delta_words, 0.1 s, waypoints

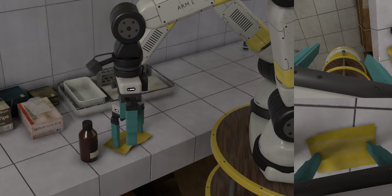R -51 821 1223, 0 100 0, 64 0 77, 110. L -37 549 862, 0 100 0, -18 0 98, 110. Camera 841, 1 48 88, 100 -2 0

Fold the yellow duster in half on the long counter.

R down 8 tipaway 0 close 1 L right 0 cw 1
